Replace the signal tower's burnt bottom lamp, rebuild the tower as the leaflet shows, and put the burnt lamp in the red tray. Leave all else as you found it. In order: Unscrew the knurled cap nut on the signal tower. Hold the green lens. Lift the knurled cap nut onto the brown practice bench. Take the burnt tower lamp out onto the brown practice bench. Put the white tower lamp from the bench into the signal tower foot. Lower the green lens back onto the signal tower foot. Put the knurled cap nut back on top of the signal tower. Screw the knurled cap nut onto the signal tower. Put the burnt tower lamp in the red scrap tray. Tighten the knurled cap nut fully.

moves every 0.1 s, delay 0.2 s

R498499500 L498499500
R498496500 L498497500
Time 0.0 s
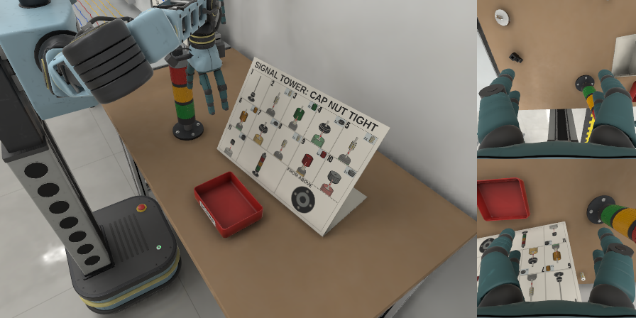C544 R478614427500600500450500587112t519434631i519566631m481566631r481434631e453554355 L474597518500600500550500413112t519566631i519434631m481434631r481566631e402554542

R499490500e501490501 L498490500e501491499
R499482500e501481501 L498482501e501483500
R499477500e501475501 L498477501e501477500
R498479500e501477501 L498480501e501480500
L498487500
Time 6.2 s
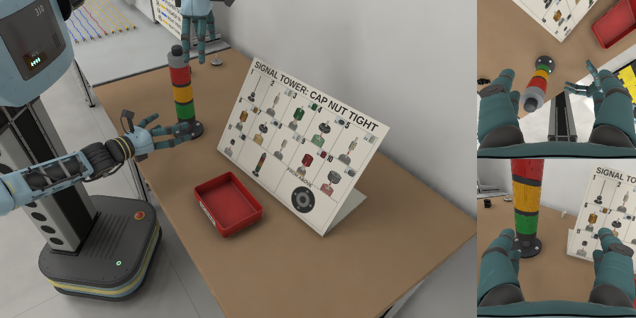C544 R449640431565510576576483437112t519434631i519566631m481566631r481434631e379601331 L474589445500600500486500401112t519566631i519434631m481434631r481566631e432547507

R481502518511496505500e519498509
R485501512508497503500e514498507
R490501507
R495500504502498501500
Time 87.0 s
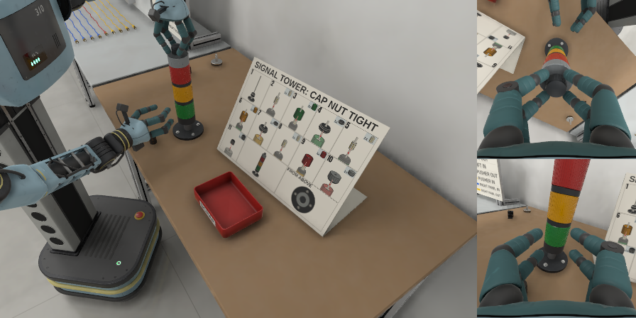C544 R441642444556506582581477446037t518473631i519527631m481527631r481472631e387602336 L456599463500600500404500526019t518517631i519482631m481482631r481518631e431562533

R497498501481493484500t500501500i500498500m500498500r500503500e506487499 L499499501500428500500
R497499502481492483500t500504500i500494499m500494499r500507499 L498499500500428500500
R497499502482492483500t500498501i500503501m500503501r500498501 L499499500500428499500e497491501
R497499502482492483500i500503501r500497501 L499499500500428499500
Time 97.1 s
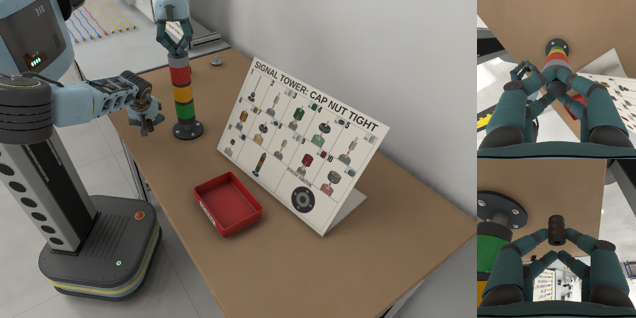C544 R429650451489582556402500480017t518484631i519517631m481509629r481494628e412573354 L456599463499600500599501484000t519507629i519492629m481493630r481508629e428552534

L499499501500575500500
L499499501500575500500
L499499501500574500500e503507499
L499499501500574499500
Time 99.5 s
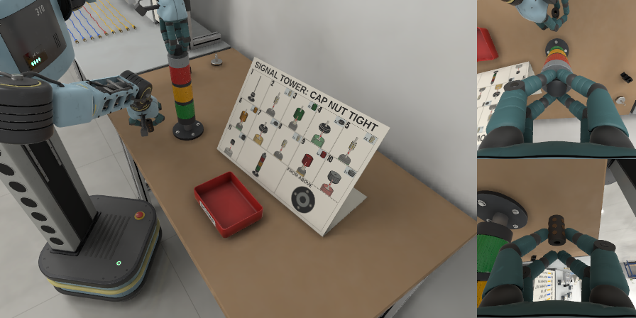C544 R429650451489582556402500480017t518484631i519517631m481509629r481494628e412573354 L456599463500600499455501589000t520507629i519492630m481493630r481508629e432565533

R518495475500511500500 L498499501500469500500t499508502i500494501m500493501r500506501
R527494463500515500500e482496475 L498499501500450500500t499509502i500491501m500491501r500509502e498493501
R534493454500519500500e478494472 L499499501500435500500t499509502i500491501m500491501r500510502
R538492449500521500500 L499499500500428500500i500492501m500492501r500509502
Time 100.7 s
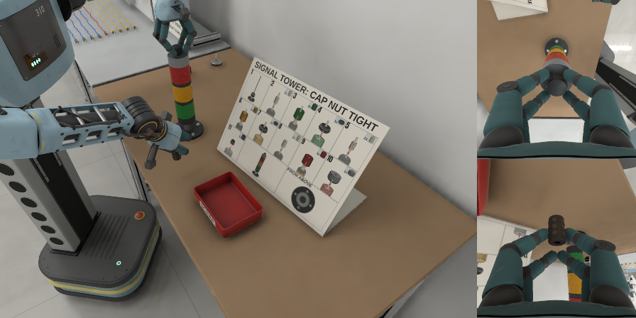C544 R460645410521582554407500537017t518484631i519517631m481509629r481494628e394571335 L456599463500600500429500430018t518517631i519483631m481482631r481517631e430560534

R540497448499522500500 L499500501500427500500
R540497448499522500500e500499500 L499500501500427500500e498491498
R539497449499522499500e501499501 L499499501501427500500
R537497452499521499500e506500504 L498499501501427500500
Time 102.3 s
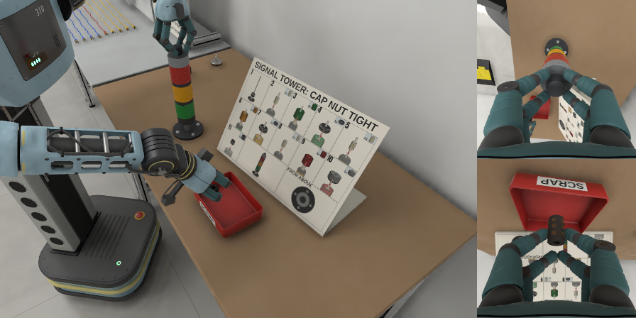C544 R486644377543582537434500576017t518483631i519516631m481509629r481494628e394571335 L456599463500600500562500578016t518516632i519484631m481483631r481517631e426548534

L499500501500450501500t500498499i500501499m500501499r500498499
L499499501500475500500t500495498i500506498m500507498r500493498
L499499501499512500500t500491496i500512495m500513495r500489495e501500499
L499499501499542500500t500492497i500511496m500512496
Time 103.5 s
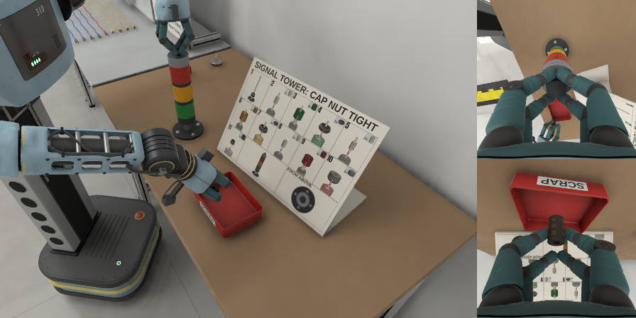C544 R487644377543582537434500576017t518483631i519516631m481509629r481494628e394571335 L456599463499600500597501524000t519507629i519491629m481492630r481508630e427551534

L499499501500574500500
L499499501500575500500e504508499
L499499501500575500500t499494497i500511495m500511495r500489495
L499499502500574500500i500510496m500510496
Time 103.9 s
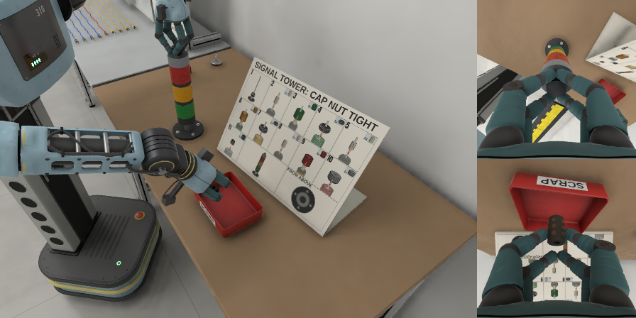C544 R487644377543582537434500576017t518483631i519516631m481509629r481494628e394571335 L456599463500600500584501445000t519507630i519491629m481492630r481508630e429554534

L499499502500574500500t499495498i500509496m500509496r500490496
L499499501499574500500
L499499501499574500500r500491496e502507500
L499499501499574500500t499495498i500509497m500509496
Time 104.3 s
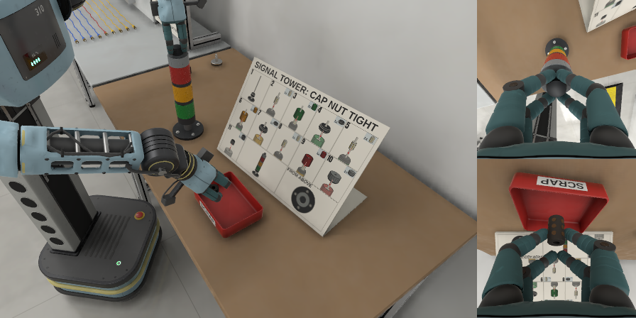C544 R486644377543582537434500576017t518483631i519516631m481509629r481494628e394571335 L456599463500600501506501400000t519507630i519491630m481491630r481508630e430557534

L499499501500574500500t499496498i500508497m500508496
L499499501500574500500i500507497m500507497r500492497
L499499501500574500500i500507497
L499499501500575500500m500507497r500493497
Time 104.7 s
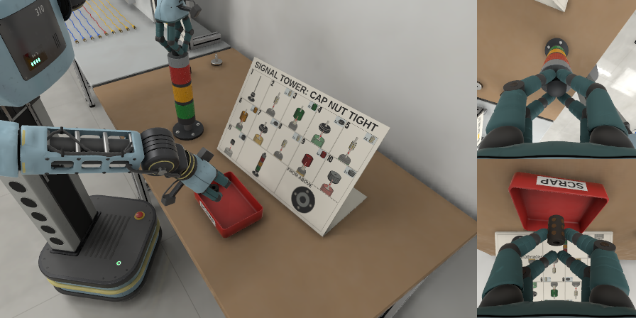C544 R486644377543582537434500576017t518483631i519516631m481509629r481494628e394571335 L456599463500600500438500421000t519507630i519491630m481491630r481508630e430559534

L499499501500575500500t499496499e502506499
L499499501499575500500
L499499501499574500500
L498499501500574500500
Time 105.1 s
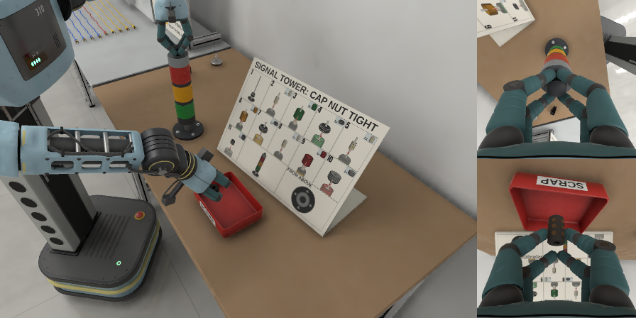C544 R487644377543582537434500576017t518483631i519516631m481509629r481494628e394571335 L456599463500600500400500503001t519508630i519491630m481491630r481509630e431562533

L499499501500574500500t499497499i500505498m500505498r500494498
L499499501500570500500t499498499i500503499m500504499r500496499e502506498
L499499501500551500500t499499499i500502499m500503499r500497499
L499500501500529500500m500502499r500497499
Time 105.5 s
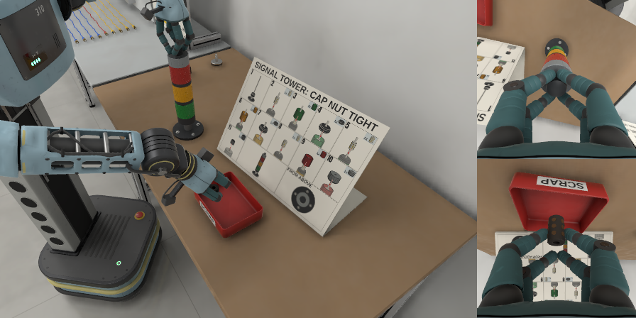C544 R487644377543582537434500576017t518483631i519516631m481509629r481494628e394571335 L456599463500600499434500575001t519508631i519491630m481491630r481509631e432565533

L499500501t499499500i500501500m500502499r500498499
Lt500498500i500503499m500503499r500497499
Li500504499m500504499r500496499
Lt500497499
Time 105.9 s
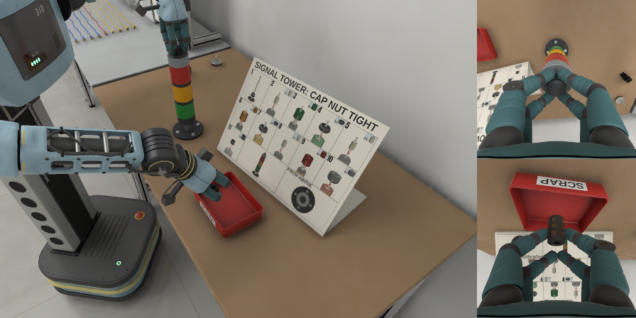C544 R486643377543582537434500576017t518483631i519516631m481509629r481494628e394571335 L456599463500600499455500589003t519509631i519490631m481490631r481509631e432565533

L499500501500497500500t499498499i500503499m500503499r500497499
L499500501500493500500t499503500i500499500m500499500r500501500
L499500501500480500500t499507500i500495500m500494500r500506500
L499500501500461500500t499508500i500493500m500493500r500508500
L499500501500445500500t500508500i500493500m500493500r500509500
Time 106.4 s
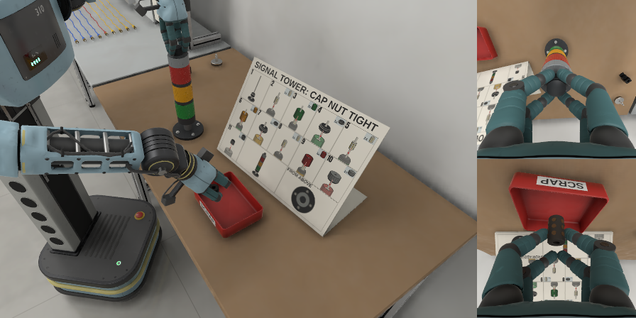C544 R486644377543582537434500576017t518483631i519516631m481509629r481494628e394571335 L456599463500600499452500587004t519509631i519489631m481489631r481509631e432565533

L498499501500435499500i500494500m500496500r500507500e498492501
L498499501500432499500t500502500i500498500r500502500
L498499501500430500500
L499499501500430500500t500499500
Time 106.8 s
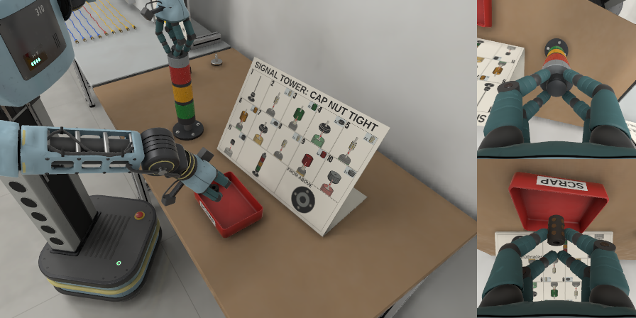C544 R487644377543582537434500576017t518483631i519516631m481509629r481494628e394571335 L456599463500600500416500554018t519517631i519483631m481483631r481517631e432564533

L499499501500430500500m500501500
L499499501500430500500e498492500
L499500500500430500500
L499500501500430500500
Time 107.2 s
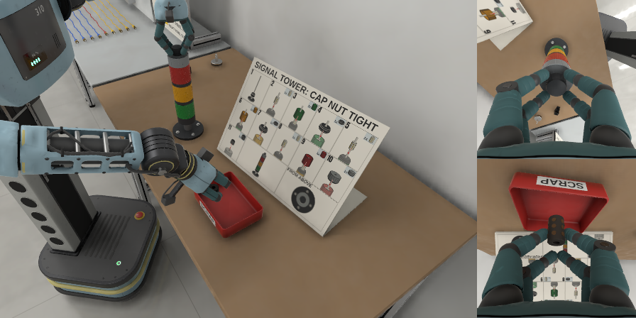C544 R486644377543582537434500576017t518483631i519516631m481509629r481494628e394571335 L456599463500600500402500479019t519517631i519482631m481482631r481518631e431562533

L499499501500430500500
L499499501500430499500
L499499501500430499500e498491499
L498500500500430500500
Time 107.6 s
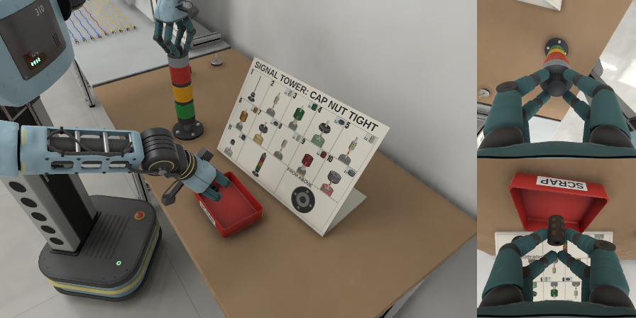C544 R486644377543582537434500576017t518483631i519516631m481509629r481494628e394571335 L456599463500600500445500416019t519517631i519482631m481483631r481517631e430559534

L498500500500430500500
L499500501500430500500
L499499501500430500500
L499499501500430500500e497491499
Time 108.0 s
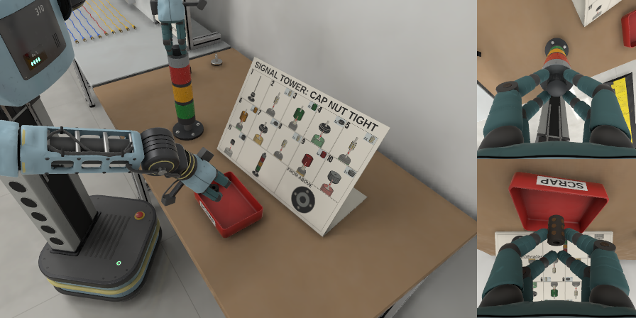C544 R486644377543582537434500576017t518483631i519516631m481509629r481494628e394571335 L456599463500600500520500402019t519517631i519482631m481483631r481517631e430557534

L499499501500431500500
L499499501500431500500
L499499500500430500500
L499500501500430500500e497490498
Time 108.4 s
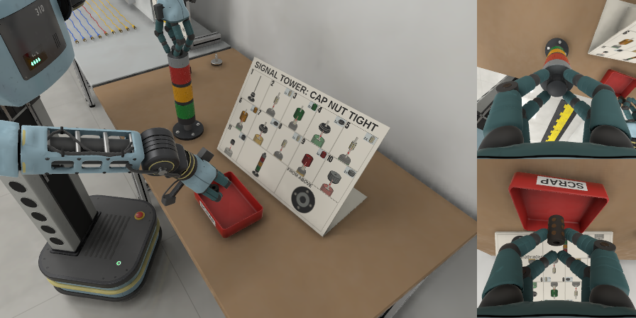C544 R486644377543582537434500575017t518483631i519516631m481509629r481494628e394571335 L456599463500600500583500445019t519517631i519482631m481483631r481517631e429554534

L499500501500430500500
L499500501500430500500
L498499501500430501500
L499499500500430500500t500496500i500504500m500505500r500496500
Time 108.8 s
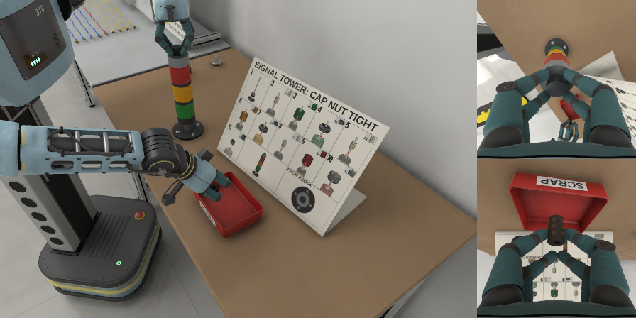C544 R486644377543582537434500576017t518483631i519516631m481509629r481494628e394571335 L456599463500600500596500529019t519517631i519482631m481483631r481517631e427551534

L499499501500430500500e495488497
L499499501500442500500t500496500r500496500
L499499501500463500500t500496500i500504500m500504500r500496500
L499500501500494500500i500504500m500499500r500496500
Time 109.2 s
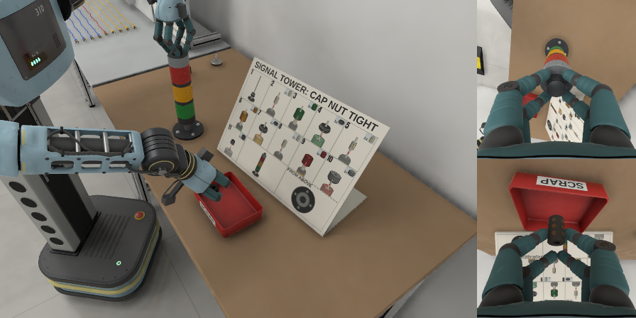C544 R487644377543582537434500576017t518483631i519516631m481509629r481494628e394571335 L456599463500600500548500588013t519514631i519485631m481487631r481515631e426547534

L499500501500527500500t500501500i500499500m500501500r500499500
L499500501500552500500t500496498i500507497m500509496r500492497
L499500501500565500500t500491495i500515493m500518492r500484492
L499500501500570500500t500484492i500524487m500525486r500476486
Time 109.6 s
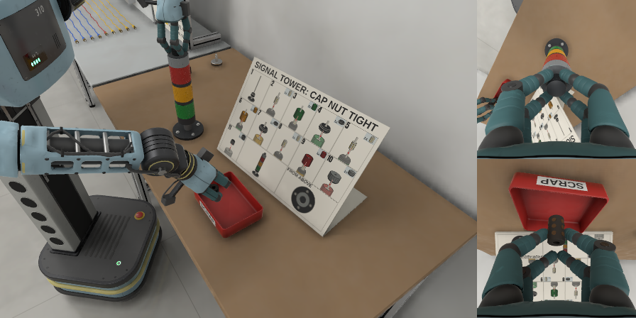C544 R486643377543582537434500576017t518483631i519516631m481509629r481494628e394571335 L456599463500600500544500590009t519512631i519487631m481487631r481512631e426548533

L498499501500571500500t500484491i500526485m500526484r500474484
L498498501500571500500t499485492i500525485m500526484e504508500
L499498502499571500500m500524485
L499498502499571500500
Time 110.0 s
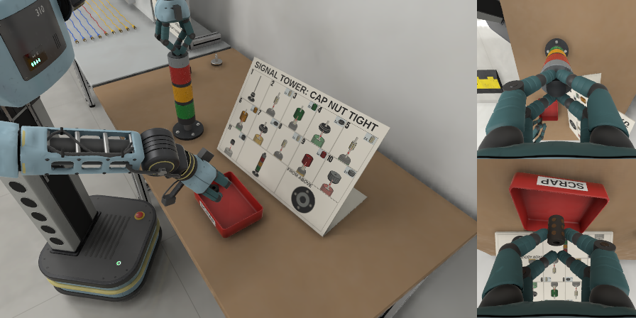C544 R487644377543582537434500576017t518483631i519516631m481509629r481494628e394571335 L456600463499600500594501534000t520506628i519493629m481495628r481507628e428552534

L499498502500571500500r500476485
Ri500492498 L499498501500571499500
L499498501500571499500e503506498
L499498501499571500500
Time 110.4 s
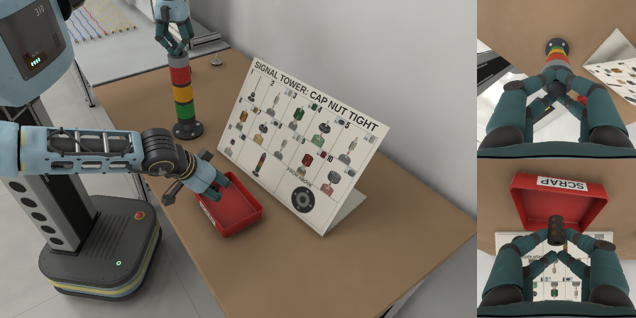C544 R486644377543582537434500576017t518483631i519516631m481509629r481494628e394571335 L456600463499600500594501466000t520505627i519493628m481495629r481507628e429554534

L499498501500571500500
L499498501500571500500
L499498501500571500500
L499498501499571500500
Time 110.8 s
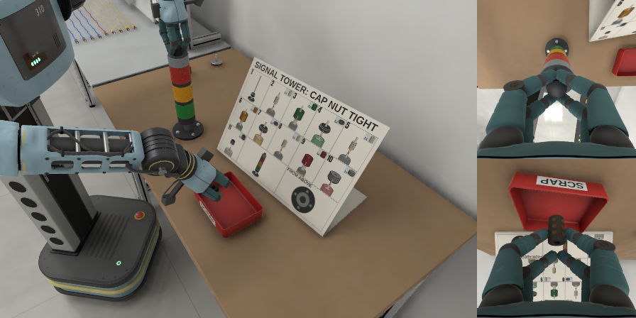C544 R486644377543582537434500576017t518483631i519517631m481509629r481494628e394571335 L456600463500600501533501406000t520505627i519493628m481495629r481507629e430557534

L499498501499571500500t499487494i500522487r500477486e502506500
L499498501499571500500
L499498501499571499500
L499498501500571499500t499488494m500522486r500477486
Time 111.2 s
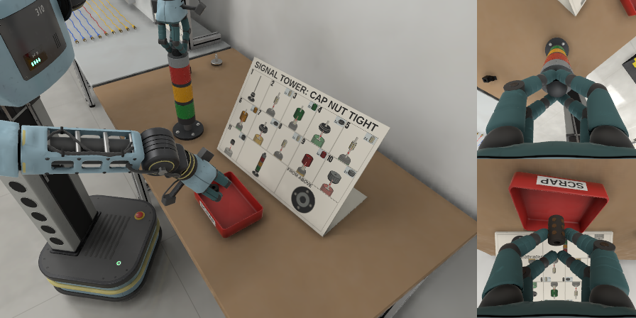C544 R487644377543582537434500576017t518483631i519517631m481509629r481494628e394571335 L456600463500600500465500406000t520505628i519493628m481495629r481507629e430559534

L498498501500571500500t499489495i500520489m500520488r500478488
L498498501500571500500t499491496i500519490m500518490r500480490
L498498500500571500500t499496499i500511495m500510495r500488495e502505498
L498498501500571500500t498498499i500509496m500508496r500490496
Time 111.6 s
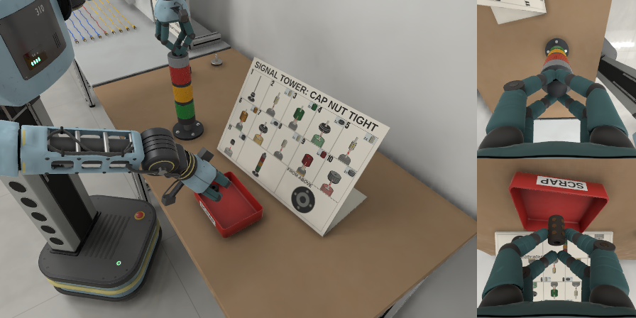C544 R487644377543582537434500576017t518483631i519517631m481509629r481494628e394571335 L456600463501600500409501459000t520504628i519492629m481496629r481507629e431561534

L498498500500572500500t498499500i500508497m500504498r500494497
L498498500500572500500t498500500i500507497m500502499r500495498
L498498501500572500500t498502501i500506498m500501500r500496499
L498498501500560500500m500498500
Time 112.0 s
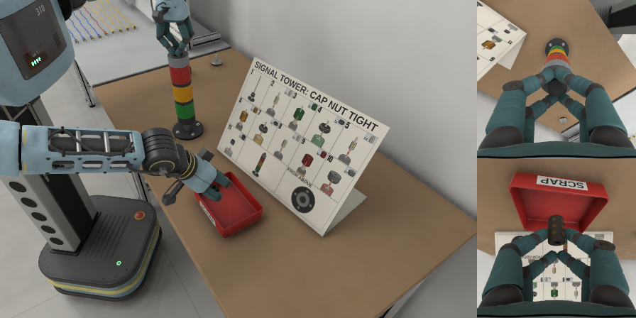C544 R487644377543582537434500576017t518483631i519517631m481509629r481494628e394571335 L456600463500600499407501536000t520504628i519490630m481498628r481507630e432563534

L498498501500539500500t498504502i500505499m500497501r500496499
Li500504499m500496502r500496499
Lt498506502i500504499m500495502
Lt498506503i500504499m500494503r500496499
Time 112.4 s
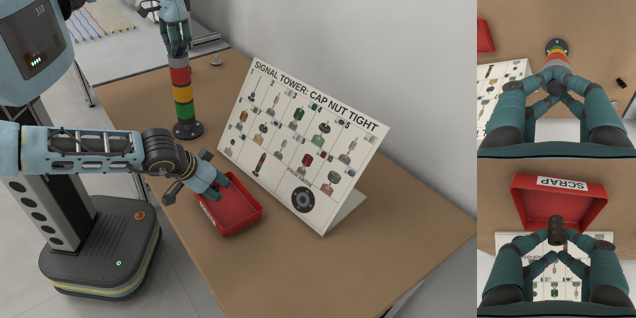C544 R487644377543582537434500576017t518483631i519517631m481509629r481494628e394571335 L456600463500600499450501587000t521502628i519489631m481500627r481510631e432566533

Li500503499
R499500501 Lt498507503m500493503r500496498
R503503505i500491497 L497499501500498500500t498510503i500499500m500489504r500500499
R509508509 L497499501500494500500t498518503i500492500m500480504r500508499
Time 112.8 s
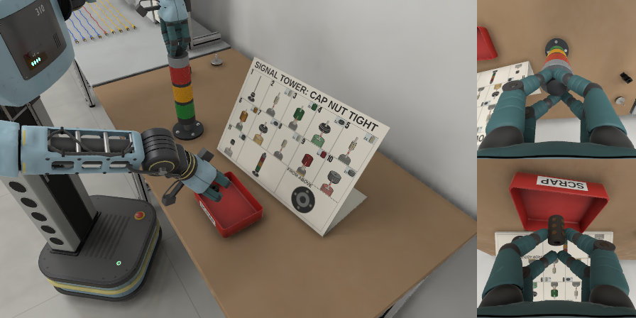C544 R487644377543582537434500576017t518483631i519517631m481509629r481494628e394571335 L456600463500600499454501589000t521502628i519488631m481500628r481512632e432566533

R517519516 L497499501500491500500t498523503i500487500m500475503r500513499
R521531520 L498499500500491500500t498522502i500487500m500474503
R517537516 L498499499500493500500t499512500m500478501r500509500e500496498
R510537510 Lt499504500m500491500
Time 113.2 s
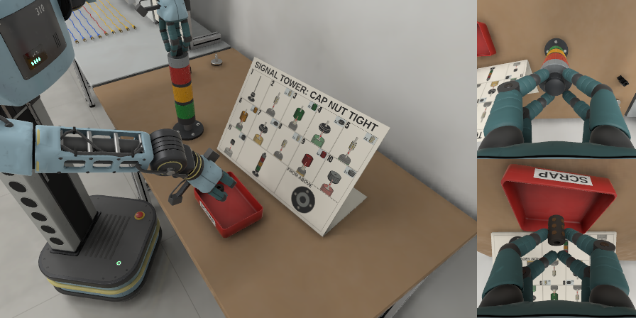C544 R491649381543582538434500575017t518483631i519517631m481509629r481494628e399574339 L456599463500600499448501585028t519522631i519478632m481481631r481522631e432566533

R503530504 Li500499500m500498500r500502500
R499522502 Lm500502500
R499513501
R498508500500500500500t500504499i500493498r500501500
